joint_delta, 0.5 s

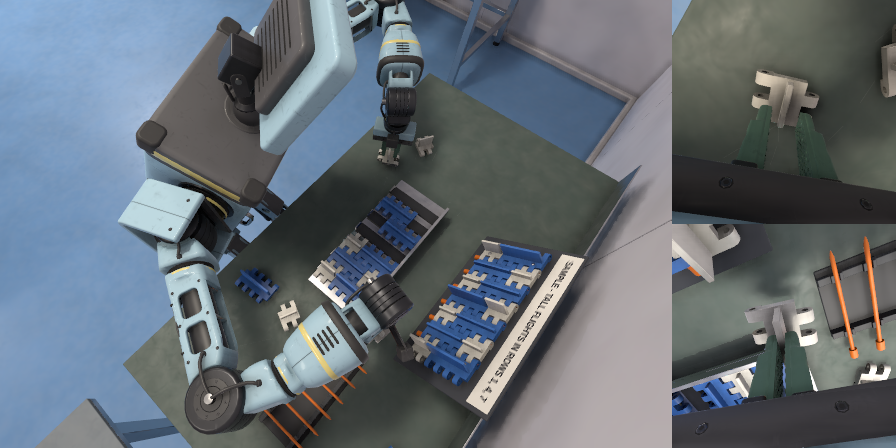R joints 123 52 -86 107 -85 97 -96, 488 -265 130, 1 -1 -100, -48 -88 0, 5. L joints 134 61 -112 133 -89 79 -11, 374 254 48, 0 0 -100, 99 14 0, 24. Torso joints 400. Base. Camera 465 -435 962, -16 40 -90, 94 35 -1

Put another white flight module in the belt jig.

R538303516473549512621495 L504502502501503503500500 T498 B500500500
